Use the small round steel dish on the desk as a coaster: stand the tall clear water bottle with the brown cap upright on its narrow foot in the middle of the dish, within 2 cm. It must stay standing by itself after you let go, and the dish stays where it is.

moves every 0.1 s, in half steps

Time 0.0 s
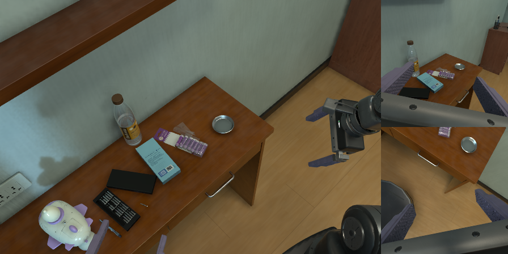C555 R559688365467590529508473596110e595608265 L455667304516529594596519478110e491631172

R501500502500500500460
R495500503500500500460
R485498506499500502460 L501500502
R466498513499502502500
R445496520497502505460
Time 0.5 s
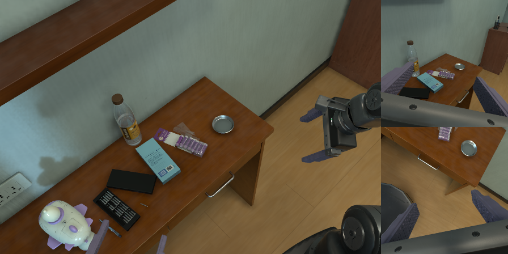C555 R554687367466590528509473596092e595607267 L455667304516529594596519478110e491631172

R425494530495502505500
R410494534496502507500
R402494536496504509500
R402492536496504509500
R400490538496504509500
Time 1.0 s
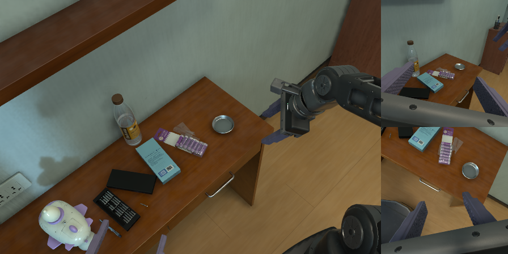C555 R529686377462589525514479597066e592599287 L455667304516529594596519478110e491631172

R400492538494504510500
R400492538494504510500
R400490538496502509500
R400490536496502509500
R400492538496504509500
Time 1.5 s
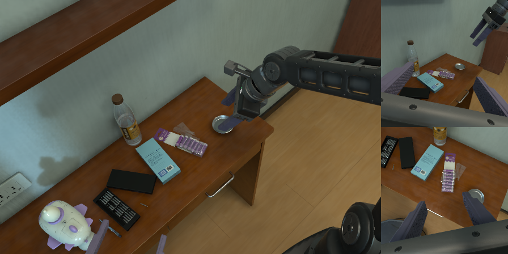C555 R502684388456587521518485597066e589598313 L455667305516529594596519478110e491631172

R400492538496504509500
R400490538497504511500
R400488538497504511500
R400490538496504509500
R400492536496504509500
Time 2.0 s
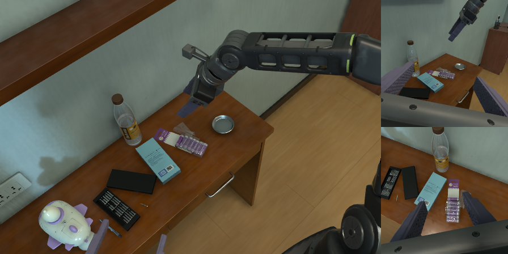C555 R474682398449584518522492597066e585610346 L455667305516529594596519478110e491631172

R400494536496504509500e427538554
R400498536496504509500e414530535
R400498536498504509500e409532525
R402502536498504509500
R404506535498504507500
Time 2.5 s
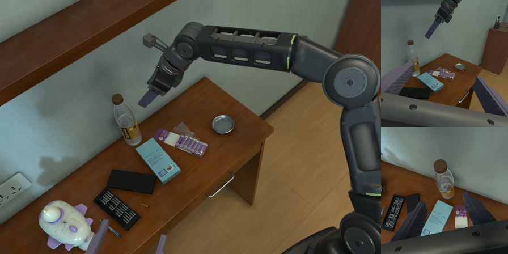C555 R447682409444581516525499597066e562622358 L455667305516529594596519478110e491631172

R415512530500504506500
R429516522500502506500
R451516517501502504500
R470512512
R487506505
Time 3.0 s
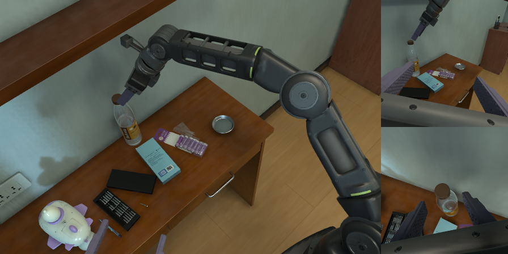C555 R432686414442580516527500596066e545634361 L455667305516529594596519478110e491631172

hold
hold
R502498501
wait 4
R504496499
hold
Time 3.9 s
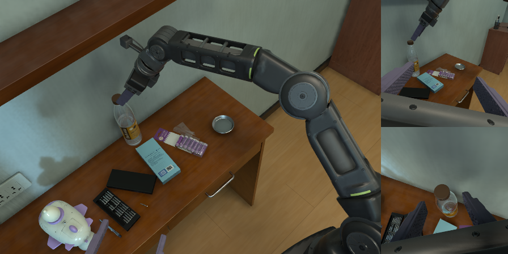C555 R432686414442580516527500596066e545634361 L455667305516529594596519478110e491631172

hold
R500498500
R494506502
R486518502
R474530503
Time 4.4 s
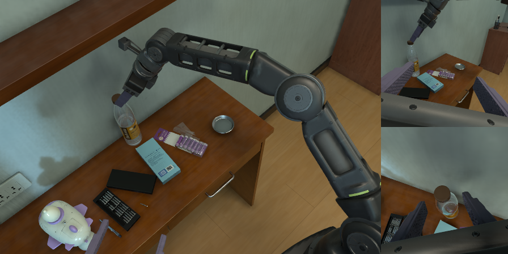C555 R429689415442580516527500596066e543636361 L455667305516529594596519478110e491631172

R466536505
R468536504
R477530506
R485518504501502502500
R492510502
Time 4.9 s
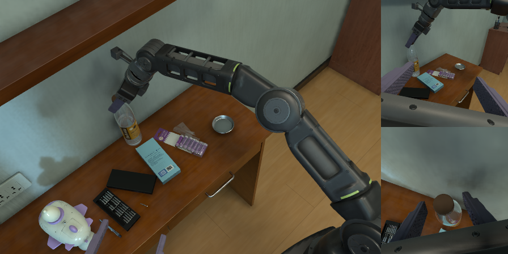C555 R422697416442580517528500596066e534645360 L455667305516529594596519478110e491631172

hold
R500498500
hold
hold
R502500499500500500460
R502498499500500500460
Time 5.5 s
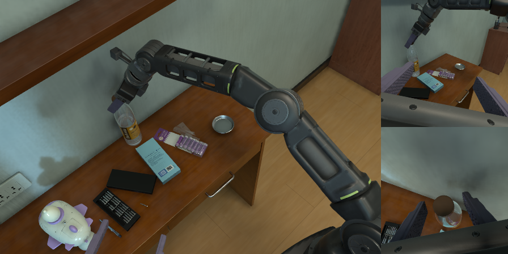C555 R422697416442580517528500596066e533645360 L455667305516529594596519478110e491631172

R502498499500500500460
hold
R504498499500500500460
R504498499500500500460
R502498499500500500460
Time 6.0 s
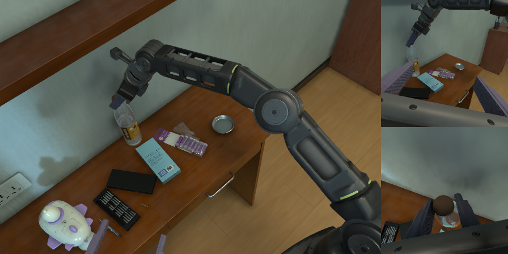C555 R422697416442580517528500596034e533645360 L455667305516529594596519478110e491631172

R502498499500500500466
hold
hold
hold
R502488499
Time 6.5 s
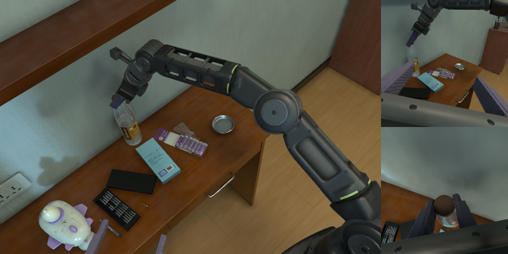C555 R422697416442580517528500596032e533645360 L455667305516529594596519478110e491631172

R504476499
R511456495
R522446490
R537448484
R548460479
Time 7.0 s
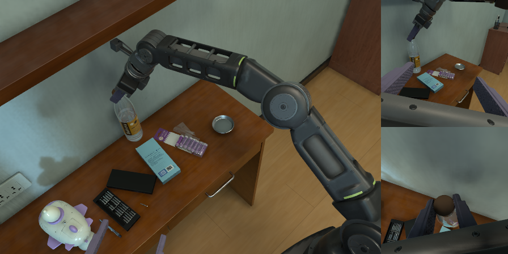C555 R425689415442580517528500596032e538638359 L454667305516529594596519478110e491631172

R541474481e551464507
R528484487e533482506
R513492493
hold
hold
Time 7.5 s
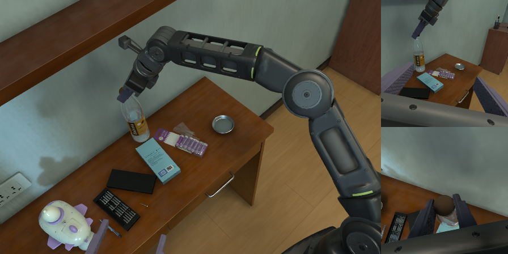C555 R432684411442580517528500596032e546632360 L455667305516529594596519478110e491631172

hold
R513496503
R526496506500502500500
R546496509500506500500
R563496511500508500500e549460489
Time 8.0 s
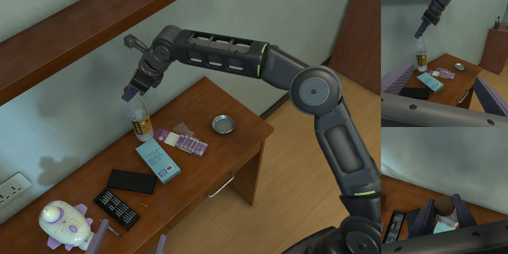C555 R437684412443580518530500595032e551629360 L455667305516529594596519478110e491631172

R585496517500510500500e558446477
R601496521500512500500e562444469
R608498526500512500500e567452472
R607498524498512499500
R607498524498512499500
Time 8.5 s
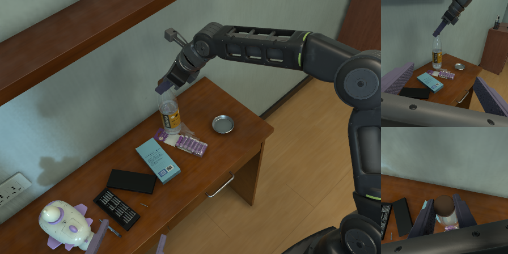C555 R463684418444580524540500592032e568615352 L455667305516529594596519478110e491631172

R607498524500512500500
R607496522500512500500
R604496520500512500500
R598500520499512498500
R590504520499512498500
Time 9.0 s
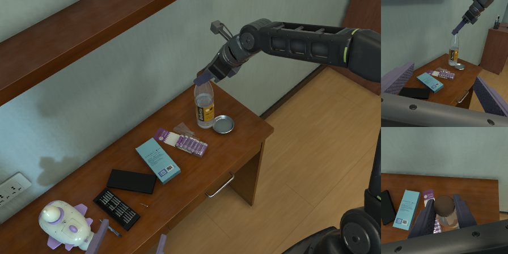C555 R491685424448579531551500586032e583609343 L455667305516529594596519478110e491631172

R572510514500508500500
R554516511500504500500
R531518507
R513514501500502500500
R504506499
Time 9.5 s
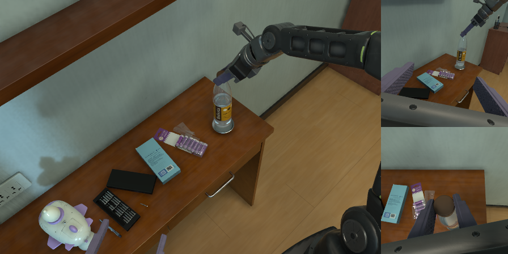C555 R504689426449580533555500584032e587607340 L455667305516529594596519478110e491631172

hold
hold
hold
hold
hold
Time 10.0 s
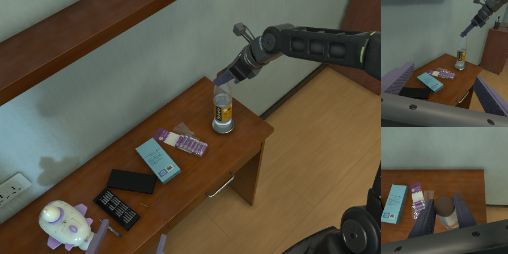C555 R504689426449580533555500584032e587607340 L455667305516529594596519478110e491631172

R499498498
hold
hold
hold
R501504498
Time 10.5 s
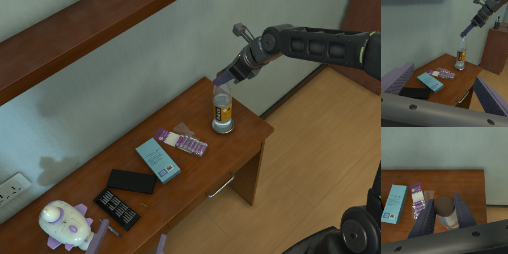C555 R503689426449580533555500584032e587607340 L455667305516529594596519478110e491631172

R501514498501500502500
R501522498
R501522498501500502500
R501516498
R500510500
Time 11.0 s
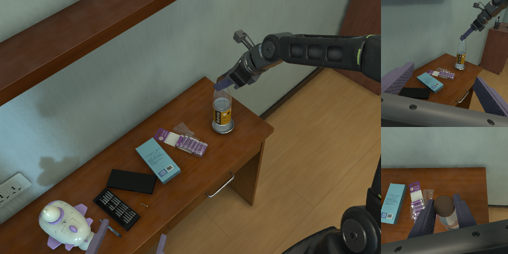C555 R503695426448579533555500584032e587608342 L455667305516529594596519478110e491631172

hold
hold
R501500498500500500534
hold
hold
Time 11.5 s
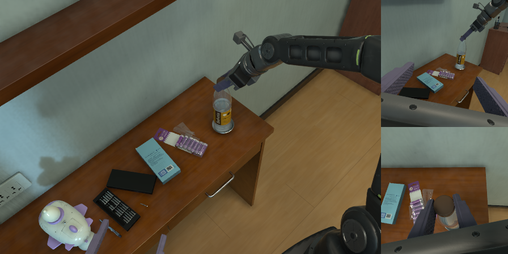C555 R503696426449579534555500584032e587608342 L455667305516529594596519478110e491631172

hold
hold
hold
hold
hold
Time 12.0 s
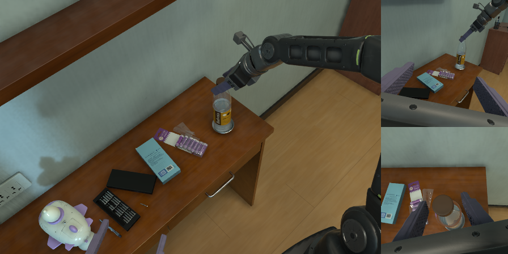C555 R503696426449579533555500584065e587609342 L455667305516529594596519478110e491631172

hold
hold
hold
R505490497
R513480493
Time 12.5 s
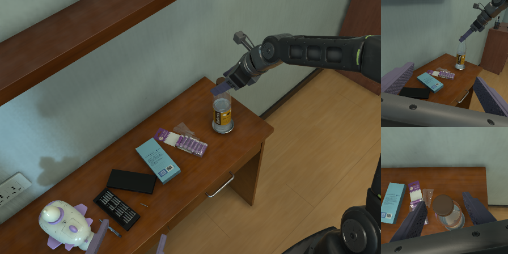C555 R504696426449579533555500584066e587608342 L455667305516529594596519478110e491631172

R523464486
R534448479
R543432474
R544426472
R539434475
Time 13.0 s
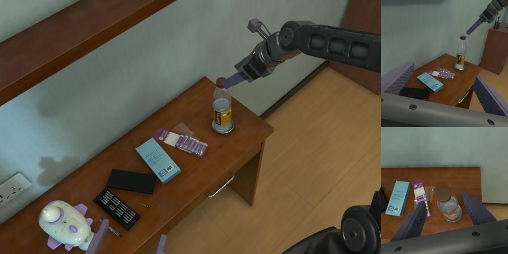C555 R513680420448579534555500584066e591603329 L455667305516529594596519478110e491631172

R530448482
R520464489
R513478493
R505490497
R502496499
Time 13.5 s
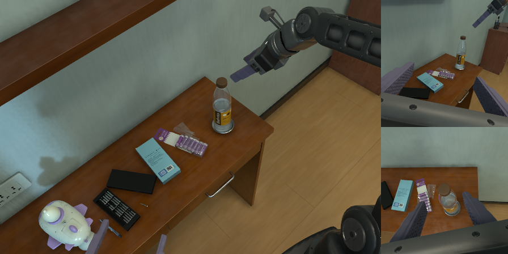C555 R518671417449579534555500584066e593601322 L455667305516529594596519478110e491631172

hold
hold
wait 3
R502502499
hold
hold
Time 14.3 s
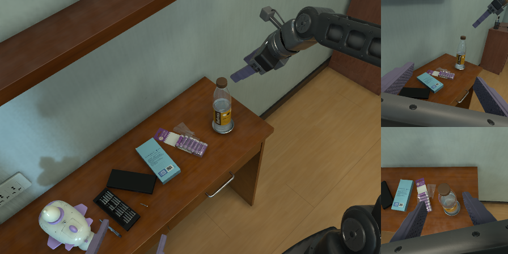C555 R518672417449579533555500584066e593601322 L455667305516529594596519478110e491631172

R500498500
hold
hold
hold
hold
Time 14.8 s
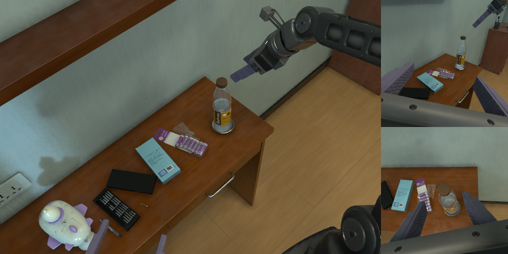C555 R518672417449579533555500584066e593601322 L455667305516529594596519478110e491631172

hold
hold
hold
hold
hold
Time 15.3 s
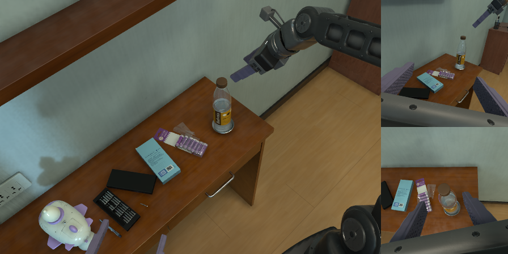C555 R518672417449579533555500584066e593601322 L455667305516529594596519478110e491631172

done
